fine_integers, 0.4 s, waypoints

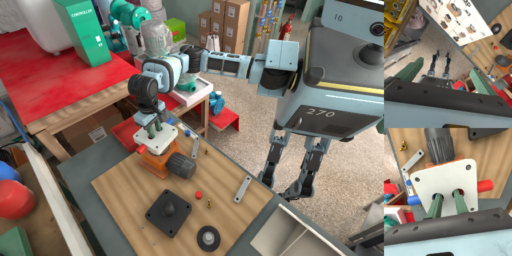R 345 -646 200, 0 0 -100, 95 -30 0, 28. L 432 -21 479, 0 0 -100, 0 -100 0, 110. Base. Camera 782 -348 772, -64 -22 -74, -28 96 -3
34450,-64622,19962,25296,18630,95,2769,43192,-2080,47924,31399,20,-9,11000,0,0,0

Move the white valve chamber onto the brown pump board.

34554,-61462,25962,24854,19264,104,0,43138,-2054,47983,31414,18,2,11000,49,-17,0
